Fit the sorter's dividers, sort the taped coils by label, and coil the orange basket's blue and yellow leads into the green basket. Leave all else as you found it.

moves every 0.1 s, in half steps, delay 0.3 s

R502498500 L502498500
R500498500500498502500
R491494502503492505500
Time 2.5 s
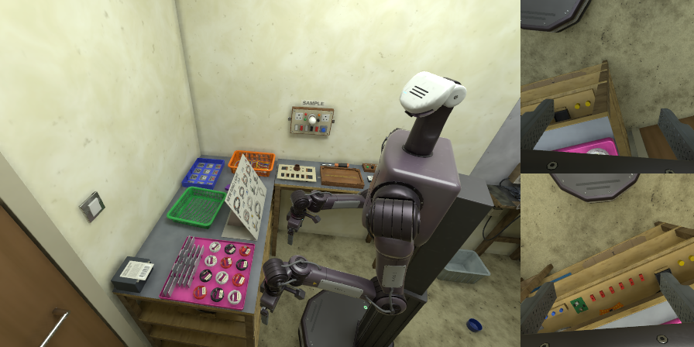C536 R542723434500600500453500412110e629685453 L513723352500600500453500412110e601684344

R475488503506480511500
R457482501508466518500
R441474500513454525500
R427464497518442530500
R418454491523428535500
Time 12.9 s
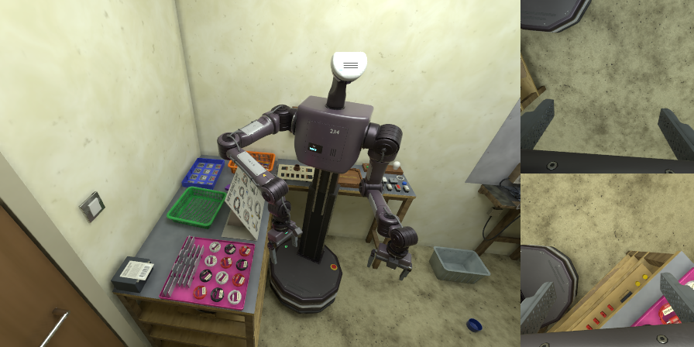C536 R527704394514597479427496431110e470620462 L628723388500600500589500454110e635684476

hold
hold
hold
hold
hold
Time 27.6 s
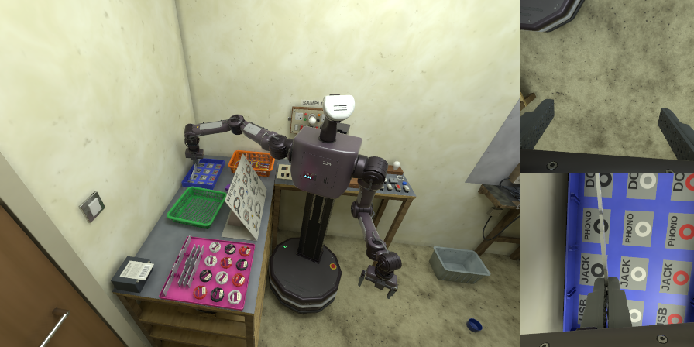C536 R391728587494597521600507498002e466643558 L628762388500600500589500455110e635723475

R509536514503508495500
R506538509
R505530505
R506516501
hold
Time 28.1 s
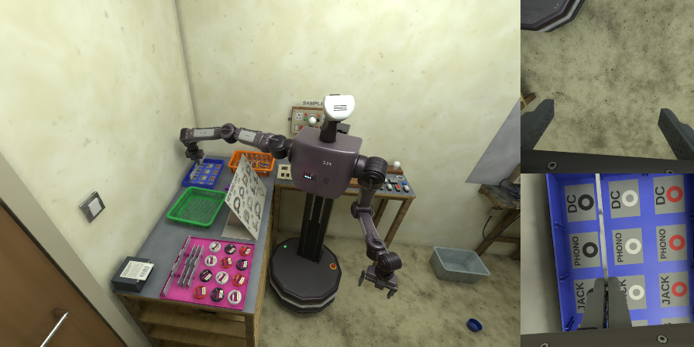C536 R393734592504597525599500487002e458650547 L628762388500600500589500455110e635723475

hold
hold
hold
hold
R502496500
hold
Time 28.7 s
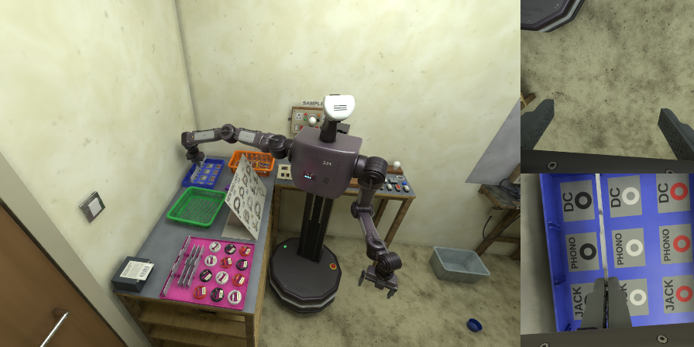C536 R393736592503597525599500487002e459650548 L629762388500600500589500455110e635723476

R502498498
hold
hold
hold
R505502503
R505506503502500500500
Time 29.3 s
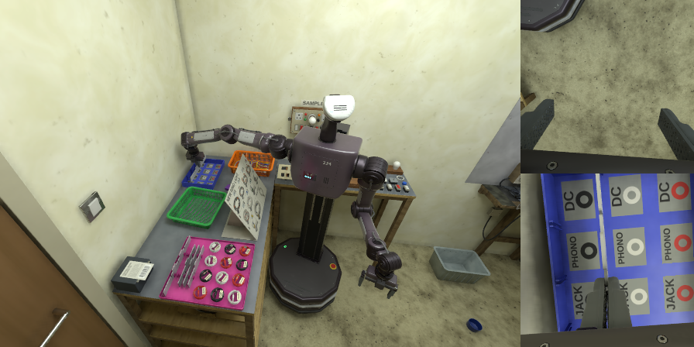C536 R393736592503597525599500487002e458650547 L629762388500600500589500455110e635723476

R504506501
R504506501
R504508501
R504510501
hold
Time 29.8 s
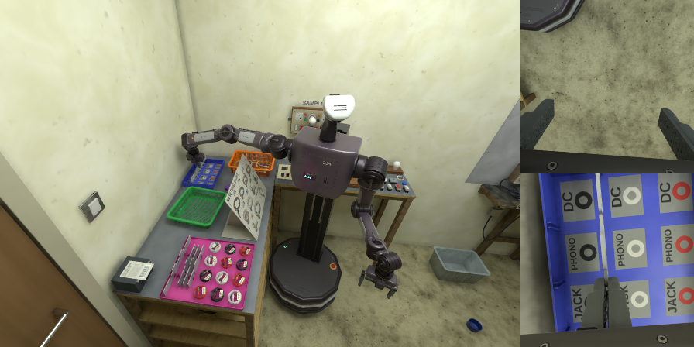C536 R393738592503596526599500487002e458650547 L629762388500600500589500455110e635723476

hold
hold
hold
R502506500
R502516500
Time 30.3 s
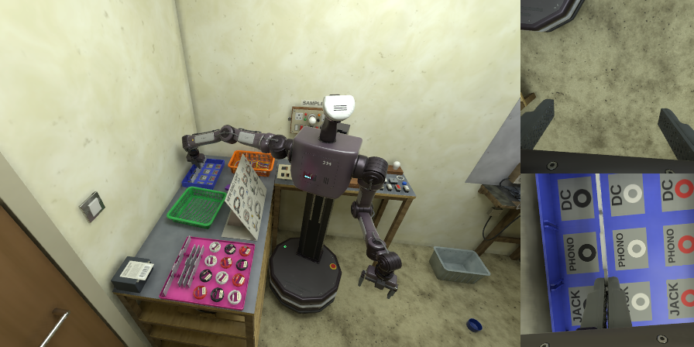C536 R393740592503597526599500487002e458651547 L628762389500600500589500455110e635723476

R504524501
R504528501
R504522501
R502514500500500500511
R502506500
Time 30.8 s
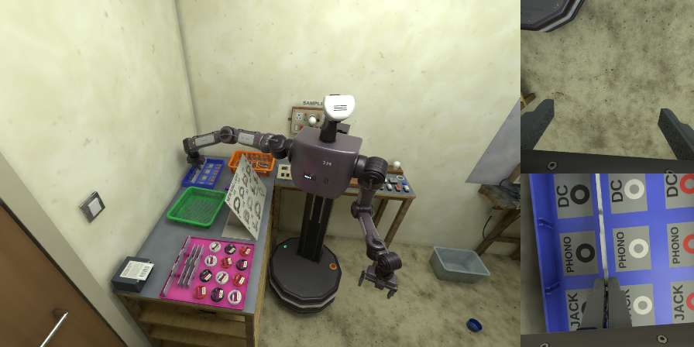C536 R393745592503597526599500487002e458652546 L629762388500600500589500455110e635723476

hold
hold
hold
hold
R504484499
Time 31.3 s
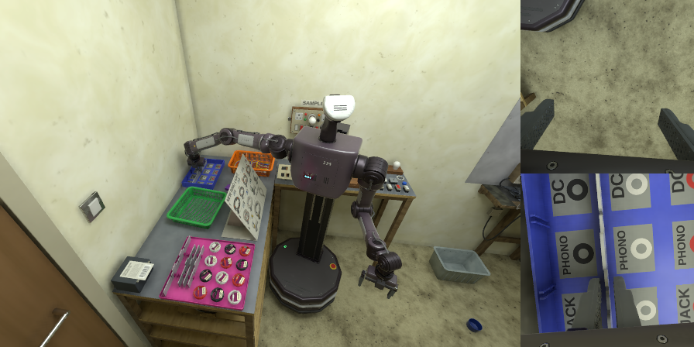C536 R393747592504597526599500487013e458653545 L629762388500600500589500455110e635723476

R502468498
R503450495500500502500
R504442482498500502500
R503450464491496504500
R501462445486492507500
R502472433488490510500
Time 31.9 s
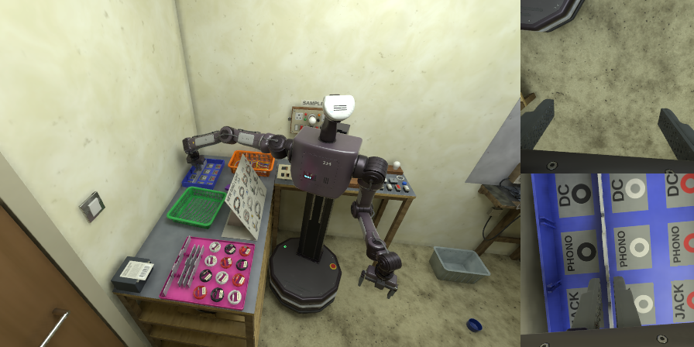C536 R392739591503597526599501487013e459650548 L628762388500600500589500455110e635723476

R504480423489490512500
R505484409489490512500
R508486395489490512500
R512492382485490511500
R515494377484492509500
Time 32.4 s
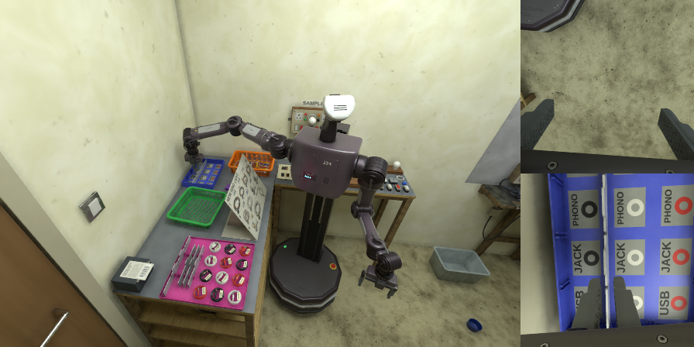C536 R392731573492598516599508495013e469642562 L629762388500600500589500455110e635723476

R515496377483496505500
R517498377483498503500
R518498375482500500500
R520498375482502496500
R520498375483502494500
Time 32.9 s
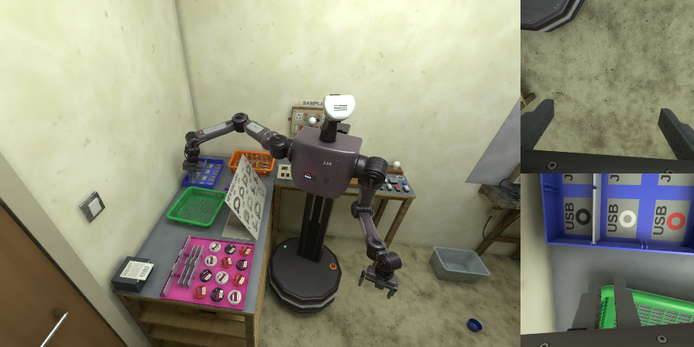C536 R395729540484599501599516499013e472642565 L629762388500600500589500455110e635723475

R518498375483504494500
R515498377485506493500
R515498379488506491500
R515498379488504491500
R515498377489504492500
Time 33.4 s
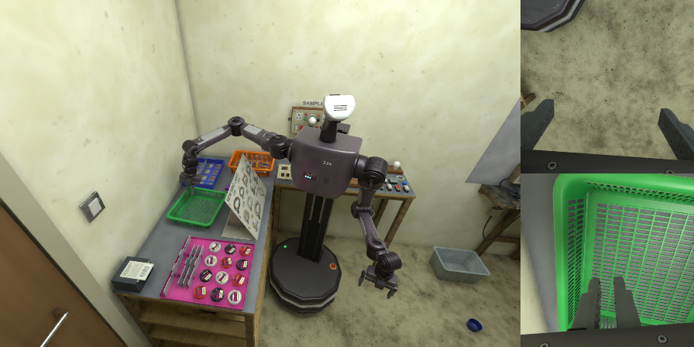C536 R399729505487598486599512494013e464646557 L629762388500600500589500455110e635723476

R513496378491504492500
R511496378493504494500
R511498378495504495500
R511498380497502495500
R511498380496500497500e480506400
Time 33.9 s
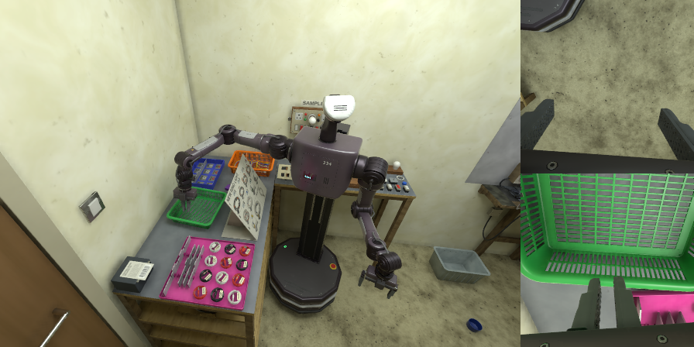C536 R402729470495597477599503489013e454651538 L629762388500600500589500455110e635723476

R511500380e488502393
R511500380
R512504384
R512504394
R511508410
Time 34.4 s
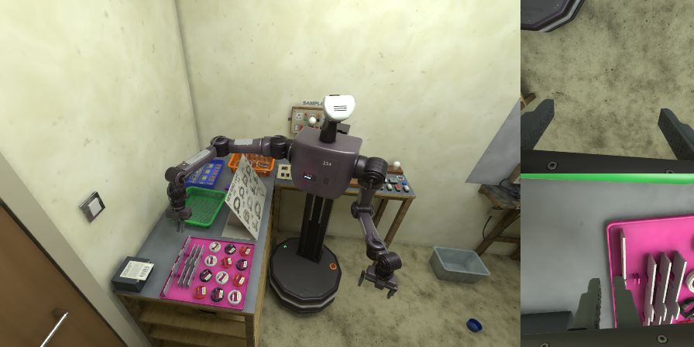C536 R404730435497597475599500488013e450654509 L629762388500600500589500455110e635723476

R508512442
R505516475
R503510495
hold
R504498503500500502500
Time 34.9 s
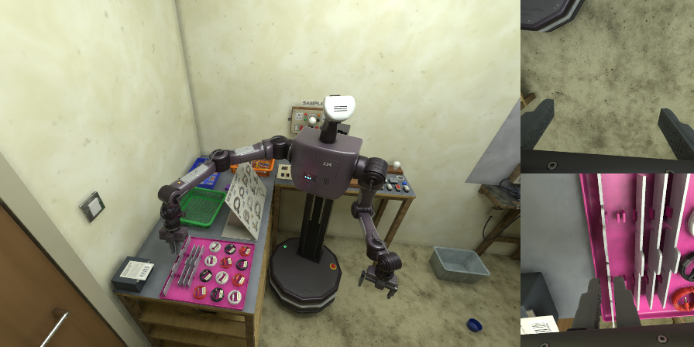C536 R406733412497597475599500488013e454655486 L629762388500600500589500455110e635723476

hold
R504498501
R504500501
R504514503
R502530502
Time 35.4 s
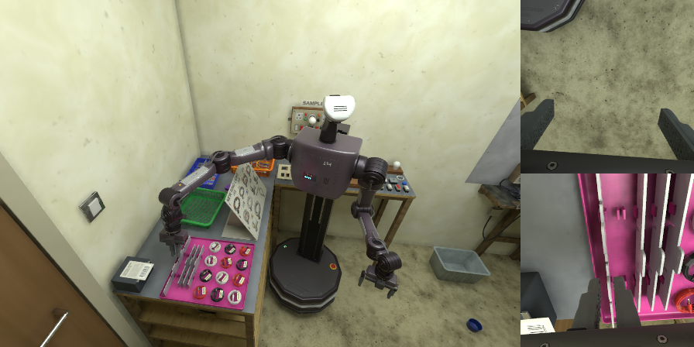C536 R406734411496597475599500488013e454656486 L629762388500600500589500455110e635723476

R502542500
R504548501
R504542503
R504528503
R504512501
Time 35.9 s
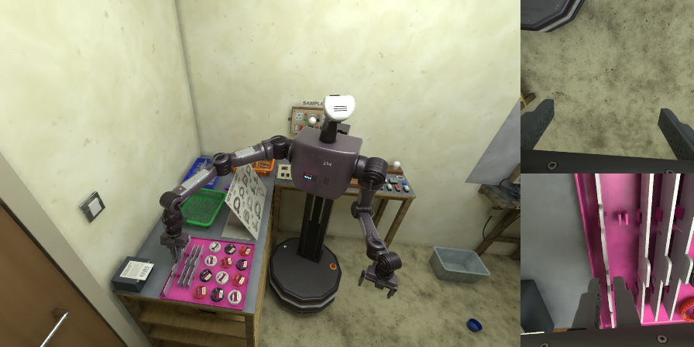C536 R406742411497597475599500488013e455660484 L629762388500600500589500455110e635723476

hold
hold
R504496503500500500487
R504498503
hold
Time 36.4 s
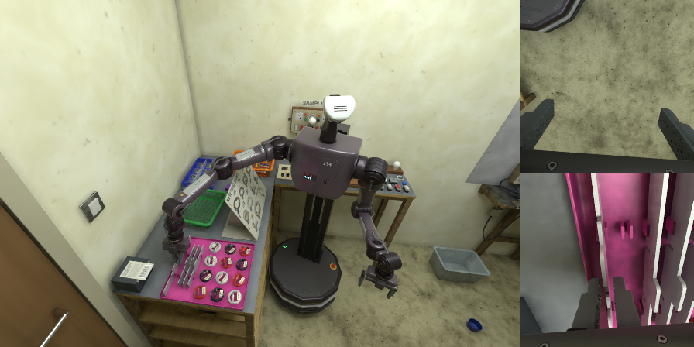C536 R406748411497597475599500488013e456662483 L629762388500600500589500455110e635723476

hold
hold
hold
hold
hold
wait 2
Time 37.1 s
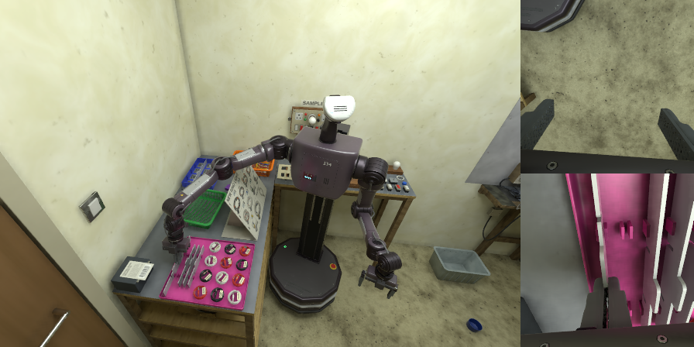C536 R406748411497597475599500488002e456662483 L629762388500600500589500455110e635723476

R503498505
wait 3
R504486501
R504470501
R504450503
R503434507
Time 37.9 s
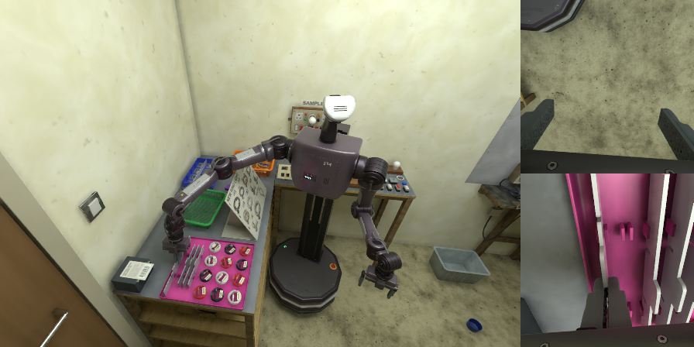C536 R406747411497597475599500488002e456662484 L629762388500600500589500455110e635723476

R503426527
R502430549
R499448575498500502500
R499466594495500503500e483488611
R501478611e494488619
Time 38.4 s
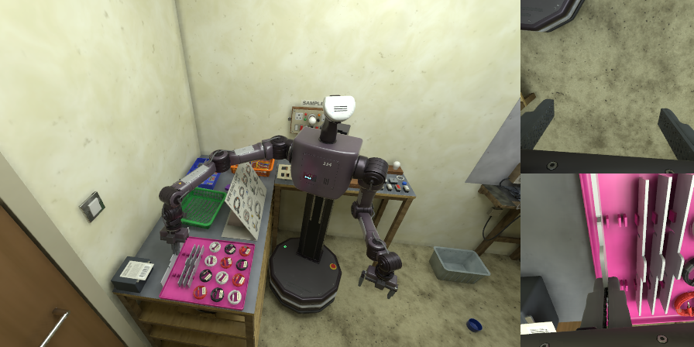C536 R406730417496597475599501488002e452655494 L629762388500600500589500455110e635723476

R504482619496500501500e502490619
R505490622498502500500e515490613
R507494622
R507500624502500498500
R506504626503500496500
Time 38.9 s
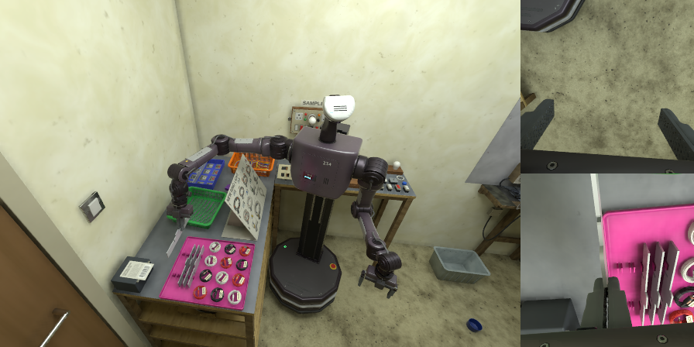C536 R406724451494596471599502486002e451652528 L629762389500600500589500455110e635723476

R507502624503500496500
R507500624
R506500626502498498500e543488566
R504500626502498498500e545492560
R503498623
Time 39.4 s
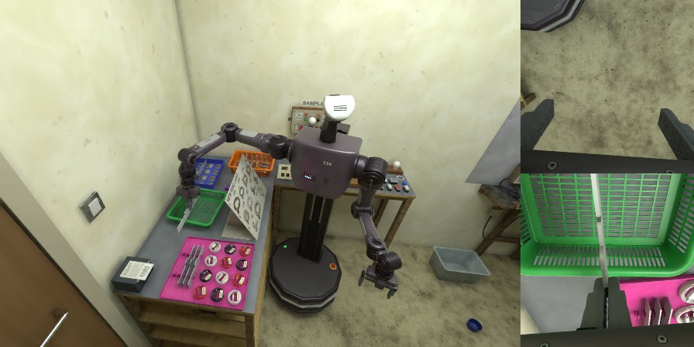C536 R407725482496596473599501486002e462647553 L629762388500600500589500455110e635723476

R503496625
R503494625502498500500
R503494625
R503496625
R503498623500500500500
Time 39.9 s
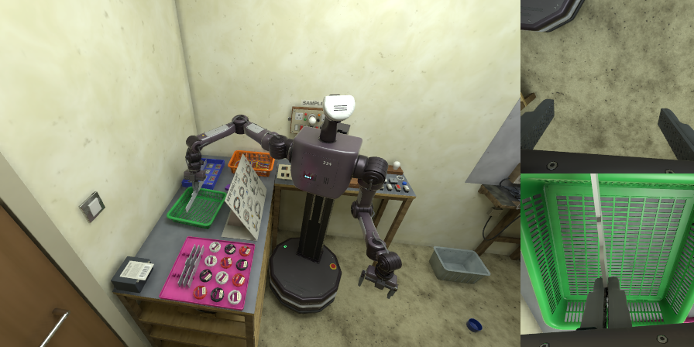C536 R408725517497597474599500488002e475643568 L629762388500600500589500455110e635723476

R503498625500500498500
R503498625
R505502624500500498500
R505504624
R507508624
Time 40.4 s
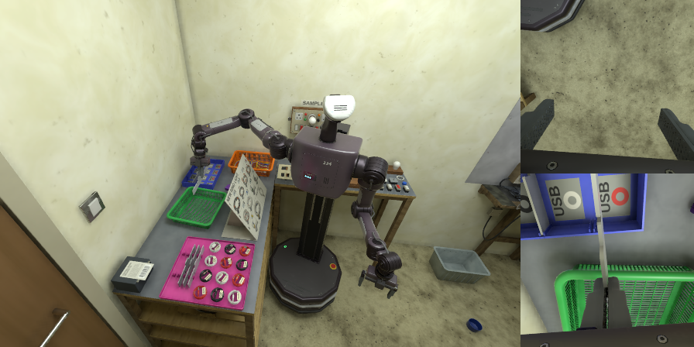C536 R408725552498597474599499488002e482637572 L629762388500600500589500455110e635723475

R508514620502502502500
R508524600502504502500
R507534573502502502500
R504536540
R502530511
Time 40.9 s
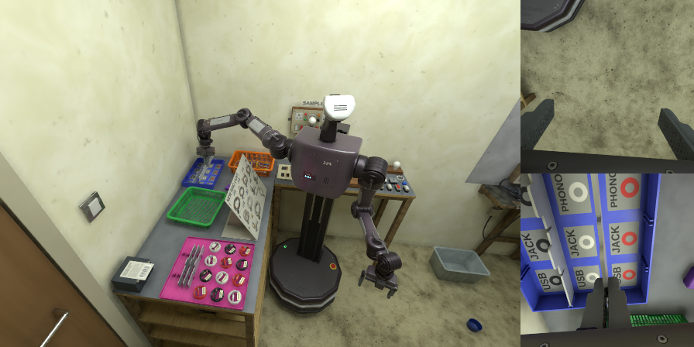C536 R410729585497596474599499487002e478638569 L629762389500600500589500455110e635723475

R502516498
R502504498
hold
hold
hold
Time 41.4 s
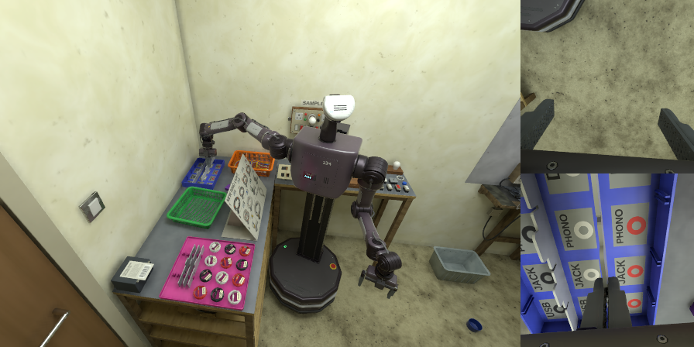C536 R410736590497597475599500487002e476642568 L629762388500600500589500455110e635723475

hold
R502498498
hold
R502498498
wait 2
R502506498
R502514498
R502512498
R502508500
R502510500
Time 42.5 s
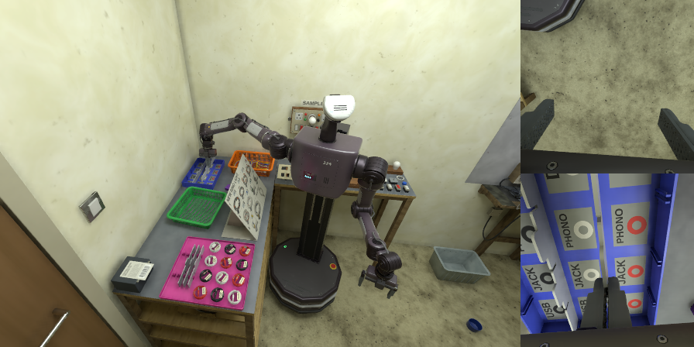C536 R410737589497597474599500487002e475643568 L629762388500600500589500455110e635723475

R502508500
R502504498
hold
hold
hold
